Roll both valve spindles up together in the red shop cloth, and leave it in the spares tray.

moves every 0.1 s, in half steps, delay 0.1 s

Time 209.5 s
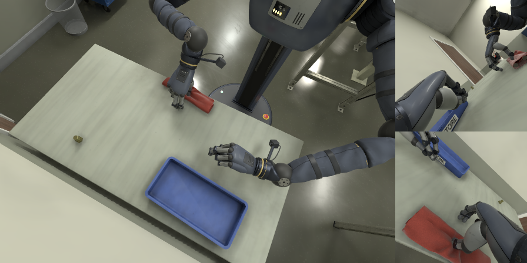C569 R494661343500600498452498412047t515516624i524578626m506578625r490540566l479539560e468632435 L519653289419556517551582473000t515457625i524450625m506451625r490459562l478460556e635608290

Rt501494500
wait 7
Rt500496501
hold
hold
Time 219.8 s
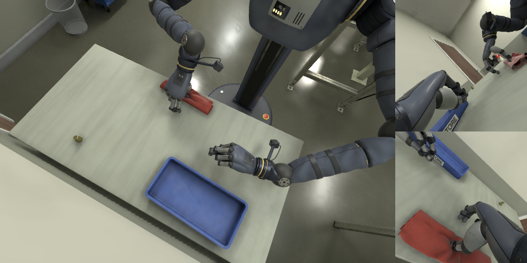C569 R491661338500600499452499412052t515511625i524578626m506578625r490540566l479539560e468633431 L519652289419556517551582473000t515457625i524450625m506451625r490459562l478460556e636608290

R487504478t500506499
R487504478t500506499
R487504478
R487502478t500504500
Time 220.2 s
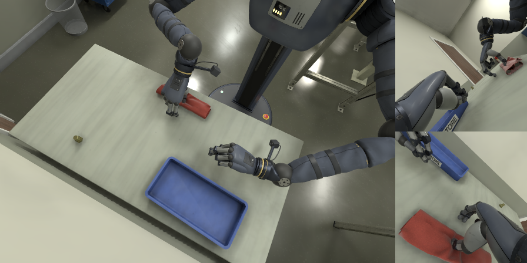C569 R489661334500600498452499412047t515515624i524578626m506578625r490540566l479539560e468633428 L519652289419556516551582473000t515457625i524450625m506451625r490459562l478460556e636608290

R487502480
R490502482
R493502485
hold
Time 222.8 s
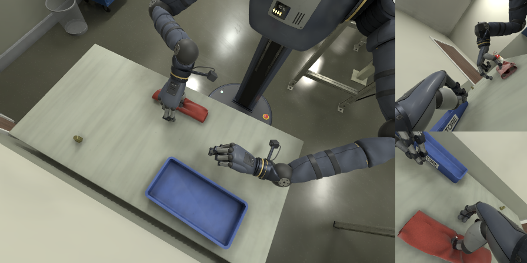C569 R486661330500600498452498412047t515515624i524578626m506578625r490540566l479539560e469633425 L519652289419556517551582473000t515457625i524450625m506451625r490459562l478460556e636608290

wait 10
Rt500501501
hold
hold
hold
hold
hold
Rt501500500
hold
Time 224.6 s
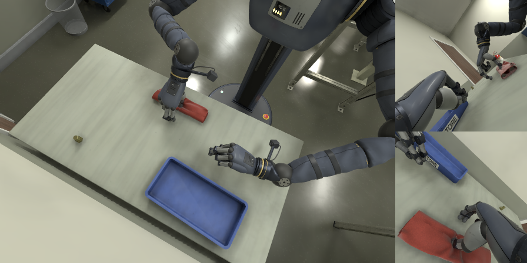C569 R487661330500600498452498412047t515515625i524578626m506578625r490540566l479539560e469633425 L519652289419556517551582473000t515457625i524450625m506451625r490459562l478460556e636608290

Rt501500499
hold
hold
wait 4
Rt500500501
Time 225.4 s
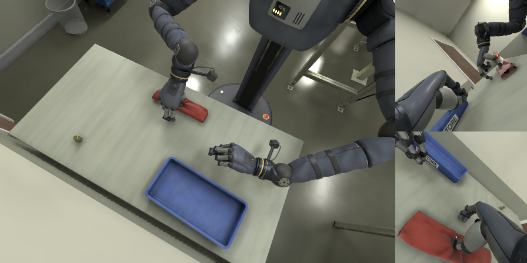C569 R486661330500600498452498412048t515515624i524578626m506578625r490540566l479539560e469633425 L519652289419556517551582473000t515457625i524450625m506451625r490459562l478460556e636608290

hold
Rt500501501
hold
hold
hold
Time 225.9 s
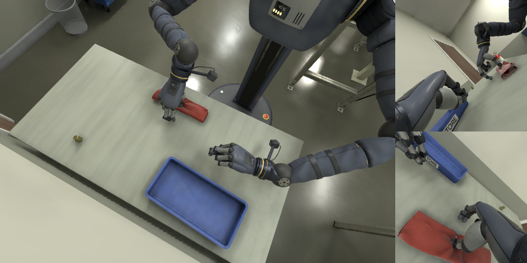C569 R487661330500600498452498412047t515516625i524578626m506578625r490540566l479539560e469633425 L519652289419556517551582473000t515457625i524450625m506451625r490459562l478460556e636608290

hold
hold
Rt501501500
hold
hold
Rt501500499
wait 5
Rt500500501
hold
R500498500t500501501
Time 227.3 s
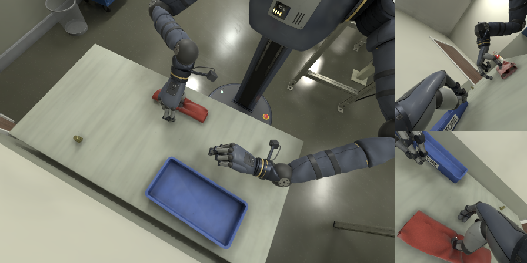C569 R486661330500600498452498412048t515515624i524578626m506578625r490540566l479539560e469633425 L519652289419556517551582473000t515457625i524450625m506451625r490459562l478460556e636608290

R500492500
R500480500
R500470502
R504464509
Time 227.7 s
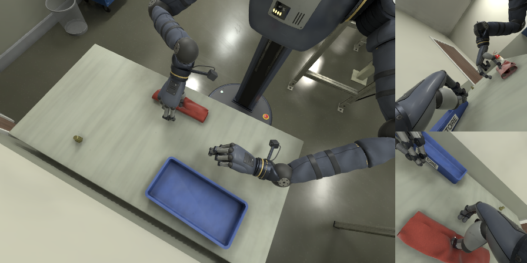C569 R486658330500600498452498412047t515516625i524578626m506578625r490540566l479539560e468632424 L519653289419556517551582473000t515457625i524450625m506451625r490459562l478460556e636608290

R506464519502500500500t500499500
R502470528
R498478535504500499500
R495486540505500497500
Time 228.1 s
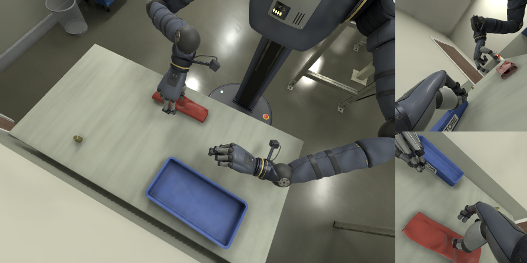C569 R487651335500600499452499412047t515516625i524578626m506578625r490540566l479539560e466629427 L519652289419556517551582473000t515457625i524450625m506451625r490459562l478460556e636608290

R495490540507500496500
R496494530
hold
hold
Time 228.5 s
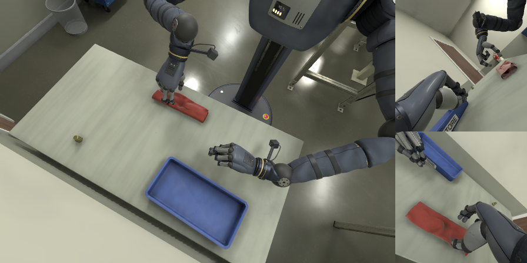C569 R486649342501600503452503412047t515515625i524578626m506578625r490540566l479539560e464627431 L519652289419556517551582473000t515457625i524450625m506451625r490459562l478460556e635608290

hold
R500500500
hold
hold
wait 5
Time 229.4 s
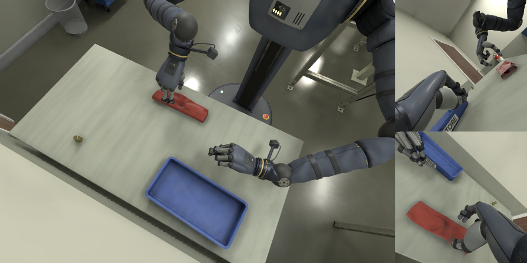C569 R486649342501600503452503412047t515515625i524578626m506578625r490540566l479539560e464627431 L519652289419556517551582473000t515457625i524450625m506451625r490459562l478460556e636608290

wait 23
R482500510509498494500
R463500518516496490500e485472514
R454502524518496490500
R455502526518496490500
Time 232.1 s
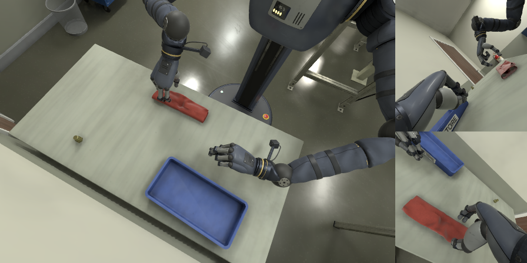C569 R480649346507599512454514412047t515515625i524578626m506578625r490540566l479539560e462623434 L519652289419556517551582473000t515457625i524450625m506451625r490459562l478460556e636608290

R459504526517496492500
R464506524513496493500
R473512524507498496500
R479518525504498499500
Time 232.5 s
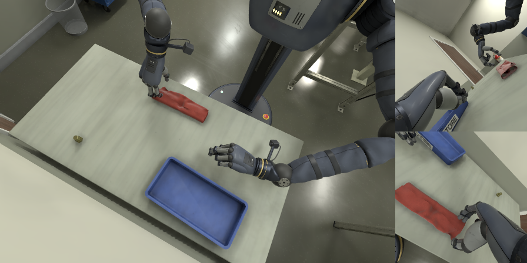C569 R472651352511597522457525413047t515515625i524578626m506578625r490540566l479539560e460619438 L519653289419556517551582473000t515457625i524450625m506451625r490459562l478460556e636608290

R488526519
R493530514
R498526509
R501518504
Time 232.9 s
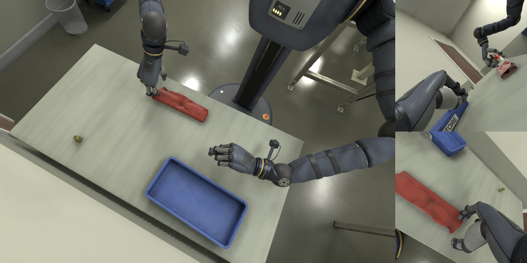C569 R470657355511597523458525413047t515515625i524578626m506578625r490540566l479539560e461619443 L519652289419556517551582473000t515457625i524450625m506451625r490459562l478460556e635608290

hold
hold
R500500500
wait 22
R501504504
R504506507
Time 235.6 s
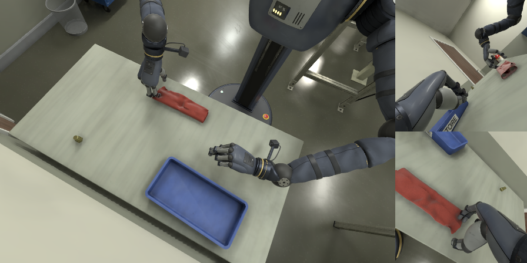C569 R470658355511597523458525413047t515515625i524578626m506578625r490540566l479539560e461619444 L519652289419556517551582473000t515457625i524450625m506451625r490459562l478460556e635608290

R505504511
R505502515
R507500515
R507500515
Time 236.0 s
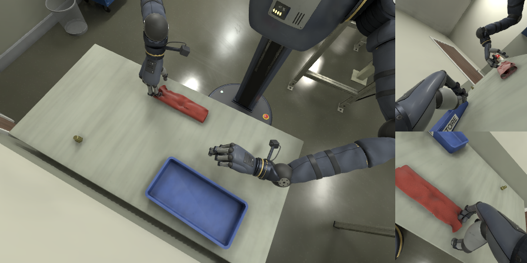C569 R471659358511597523458525413048t515515625i524578626m506578625r490540566l479539560e461618447 L519652289419556517551582473000t515457625i524450625m506451625r490459562l478460556e635608290

R507498513
R507496511
hold
hold
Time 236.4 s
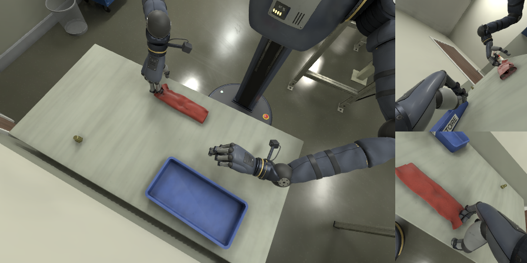C569 R473658360511597523458525413048t515515625i524578626m506578625r490540566l479539560e461617449 L519652289419556517551582473000t515457625i524450625m506451625r490459562l478460556e635608290

hold
hold
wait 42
R503496503
R506492507
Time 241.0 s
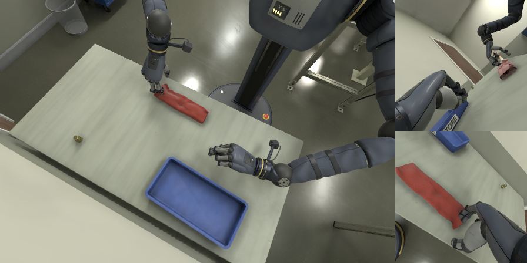C569 R473658360511597523458525413048t515515625i524578626m506578625r490540566l479539560e461617449 L519652289419556517551582473000t515457625i524450625m506451625r490459562l478460556e635608290

R508490510
R511490512
R513492512
R512492510
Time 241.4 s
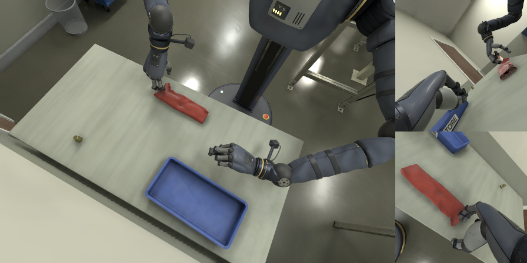C569 R475656363511597523458525413048t515515625i524578626m506578625r490540566l479539560e461615451 L519652289419556517551582473000t515457625i524450625m506451625r490459562l478460556e635608290

R511494506
R511494504
R509496502
hold
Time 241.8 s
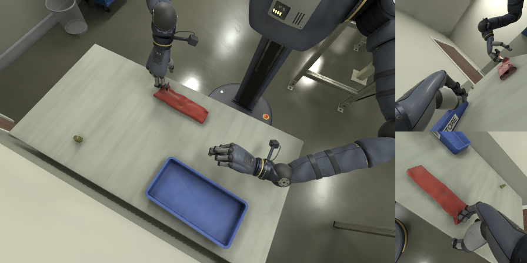C569 R477655364511597523458525413048t515515625i524578626m506578625r490540566l479539560e461615451 L519652289419556517551582473000t515457625i524450625m506451625r490459562l478460556e635608290

hold
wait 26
R507502496500506500500
R517504492500512500500
R523506491500514500500
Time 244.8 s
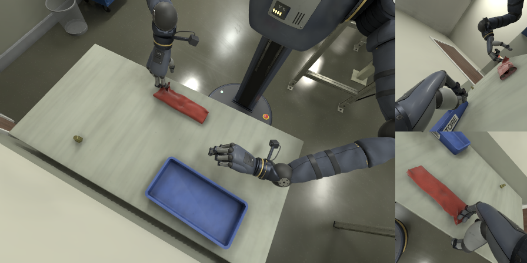C569 R479655363512597522455525414048t515515625i524578626m506578625r490540566l479539560e461617449 L519652289419556517551582473000t515457625i524450625m506451625r490459562l478460556e635608290

R525506490500514500500
R524502489500514500500
R526500486500512500500
R527500484502512500500
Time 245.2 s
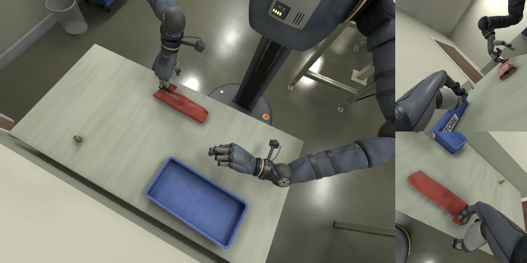C569 R484656361514597521447525419048t515515625i524578626m506578625r490540566l479539560e463622443 L519652289419556517551582473000t515457625i524450625m506451625r490459562l478460556e635608290

R527500484502512500500
R527500484500512500500
R527498484500510500500
R527500484500508500500
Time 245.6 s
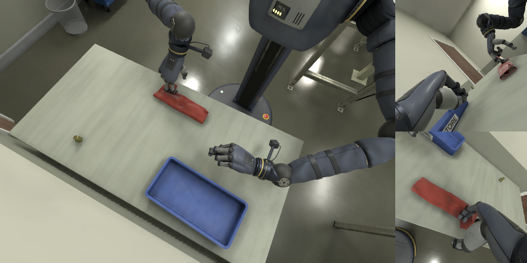C569 R490656357516597520439526425048t515515625i524578626m506578625r490540566l479539560e464627435 L519652289419556517551582473000t515457625i524450625m506451625r490459562l478460556e636608290

R525500484500508500500
R525500484500508500500
R524500487500506500500
R522500487500506500500e502504473
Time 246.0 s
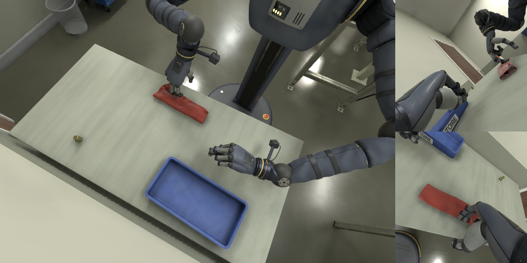C569 R496656353518597519435526428048t515515625i524578626m506578625r490540566l479539560e467631428 L519652289419556517551582473000t515457625i524450625m506451625r490459562l478460556e636608290

R518498488e497496476
R509498494500502500500e499496486
R502500500
hold
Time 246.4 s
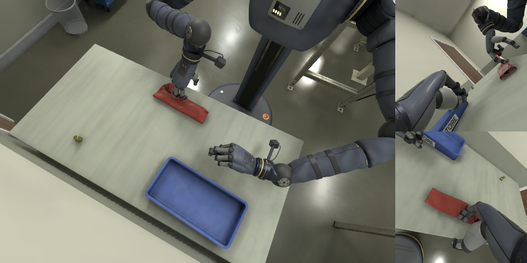C569 R498656351518597519433526430048t515515625i524578626m506578625r490540566l479539560e466630425 L519652289419556517551582473000t515457625i524450625m506451625r490459562l478460556e636608290

hold
hold
hold
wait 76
R497488505e488482503
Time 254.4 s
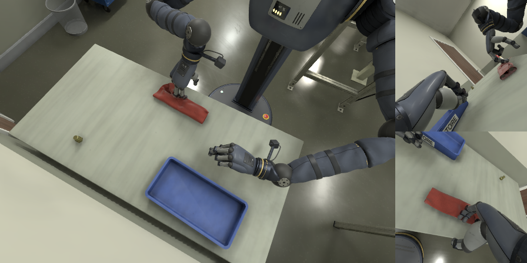C569 R498656352518597519433526430048t515515625i524578626m506578625r490540566l479539560e466630425 L519652289419556517551582473000t515457625i524450625m506451625r490459562l478460556e636608290

R490478512e477466509
R484482520498498500500e479466525
R477494526498494502500
R468500532497488503500
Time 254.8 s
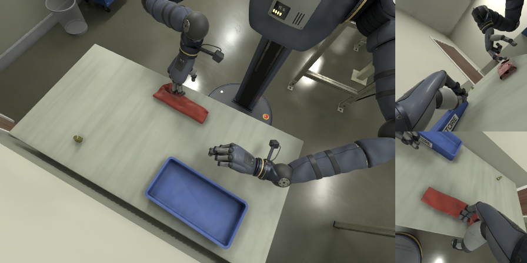C569 R495653355517597518434525429048t515515625i524578626m506578625r490540566l479539560e462624430 L519652289419556517551582473000t515457625i524450625m506451625r490459562l478460556e635608290

R462504533495484503500
R462506531491482506500
R467510528491482506500e498466576
R476518520491486506500e503476561
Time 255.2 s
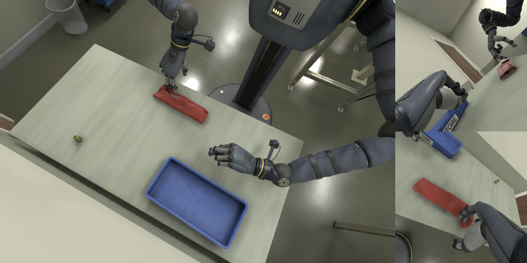C569 R487654362511598515444518419048t515515625i524578626m506578625r490540566l479539560e461616447 L519652289419556517551582473000t515457625i524450625m506451625r490459562l478460556e635608290

R484526512493492506500
R491526506497496503500
R496520501
R498514498
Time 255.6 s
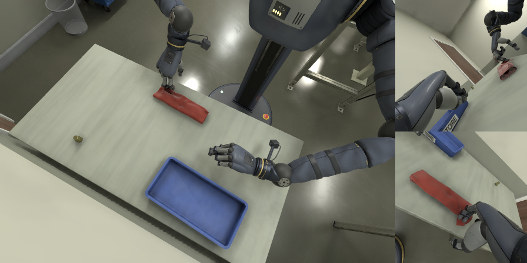C569 R484659363508599512447514417048t515515625i524578626m506578625r490540566l479539560e461614453 L519652289419556517551582473000t515457625i524450625m506451625r490459562l478460556e636608290

R500510498
R500506500
hold
Ri500501500
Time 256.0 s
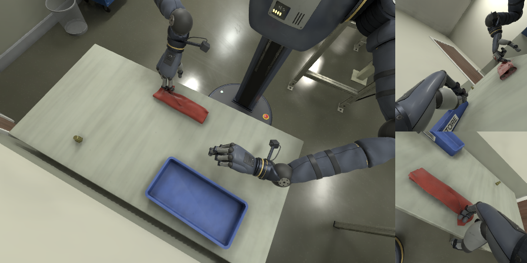C569 R484660363508599511447514417047t515515625i523578625m506578625r490540566l479539560e462615453 L519652289419556517551582473000t515457625i524450625m506451625r490459562l478460556e636608290

hold
Rm501501500
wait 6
Ri501501500m499501501
hold
hold
R500502500i500501500
Rm500502500
hold
hold
hold
hold
Ri499500500
hold
hold
hold
hold
Rm501501501
Ri501499500
hold
hold
hold
hold
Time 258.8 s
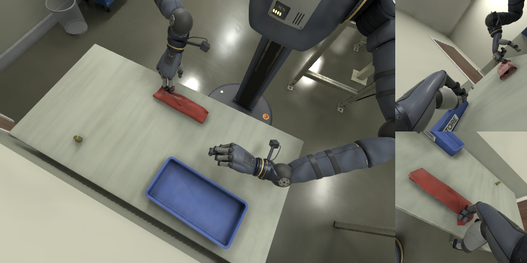C569 R484660363507599511447513417048t515515625i524578625m507578625r490540566l479539560e462615453 L519652289419556517551582473000t515457625i524450625m506451625r490459562l478460556e636608290

R500502500500500500500
Rm500502501
hold
hold
Rm499502500
hold
hold
hold
Ri499501500
R500502500
Rm501501501
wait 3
Rm500502501
hold
hold
R501502504
R504504509
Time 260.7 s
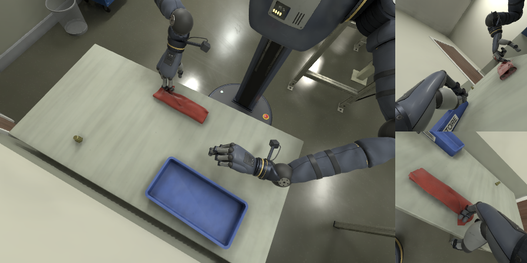C569 R484660363507599511447513417048t515515625i523578625m506579626r490540566l479539560e462615453 L519652289419556517551582473000t515457625i524450625m506451625r490459562l478460556e636608290

R505504513
R506502517
R506502519503500497500m500501500
R506502519
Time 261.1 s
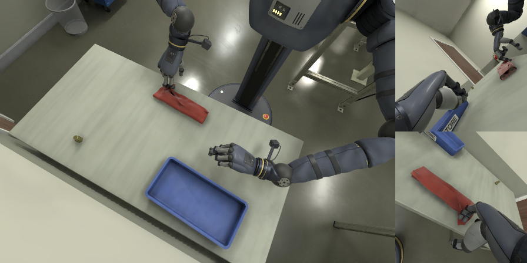C569 R485660366508599512447514417049t515515625i523579625m506580626r490540566l479539560e462613455 L519652289419556517551582473000t515457625i524450625m506451625r490459562l478460556e636608290

R508502519503500497500
R508502519505500497500m500499500
R508502517505500497500
R505502515505500497500
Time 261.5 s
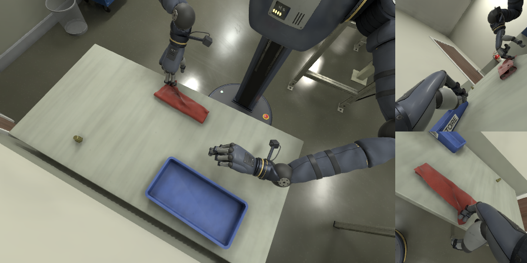C569 R487660370509599514447517417049t515515625i523579625m506579625r490540566l479539560e461610458 L519652289419556517551582473000t515457625i524450625m506451625r490459562l478460556e636608290

Ri501500500
R501504506m500499500
hold
Rm500498501
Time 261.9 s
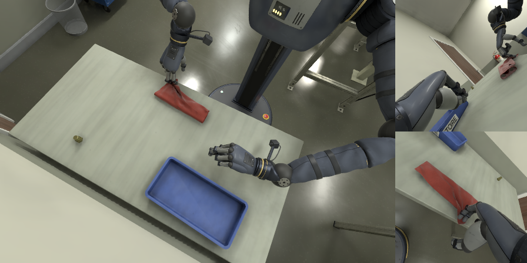C569 R487660371510598515447518417048t515515625i524578625m507579625r490540566l479539560e461609458 L519652289419556517551582473000t515457625i524450625m506451625r490459562l478460556e636608290

hold
hold
hold
hold
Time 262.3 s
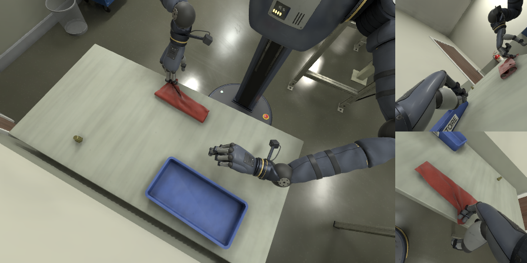C569 R487660371509598515447518417048t515515625i524578625m507577625r490540566l479539560e461609458 L519652289419556517551582473000t515457625i524450625m506451625r490459562l478460556e636608290

Rm499500500
hold
Rm499501500
Rm500501500
Ri499500501
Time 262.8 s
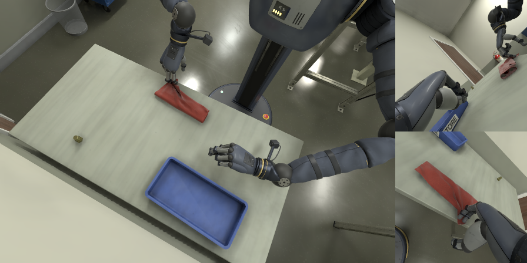C569 R487660371510598515447518417048t515515625i524578625m506578625r490540566l479539560e461609458 L519652289419556517551582473000t515457625i524450625m506451625r490459562l478460556e636608290

hold
hold
R500504502
hold
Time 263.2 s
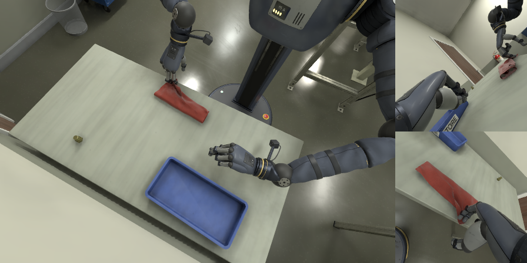C569 R487660371510598515447518417048t515515625i523578626m506578625r490540566l479539560e461609458 L519652289419556517551582473000t515457625i524450625m506451625r490459562l478460556e636608290

hold
Ri500501500
hold
hold
Ri501501500
Ri501501499
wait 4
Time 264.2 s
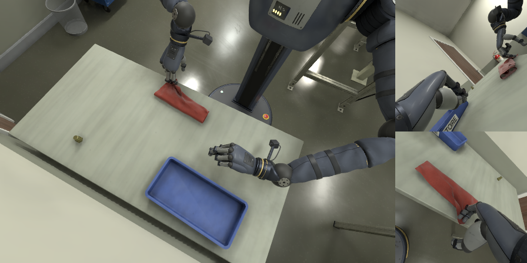C569 R487660371510598515447518417048t515515625i524578625m506578625r490540566l479539560e461609458 L519652289419556517551582473000t515457625i524450625m506451625r490459562l478460556e636608290

hold
Ri500501501
hold
hold
hold
hold
hold
hold
hold
Ri500501500
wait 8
Rm501500500
hold
hold
hold
hold
hold
Rm499500500
hold
hold
hold
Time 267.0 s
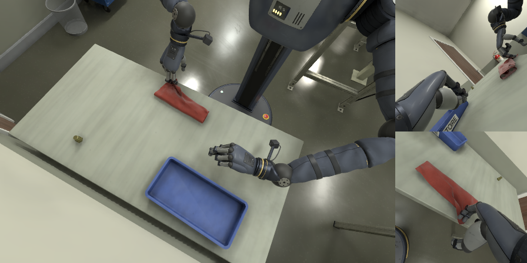C569 R487660371510598515447518417048t515515625i524578625m506578625r490540566l479539560e461609458 L519652289419556517551582473000t515457625i524450625m506451625r490459562l478460556e636608290

hold
hold
Ri500502501
hold
hold
Ri500502500
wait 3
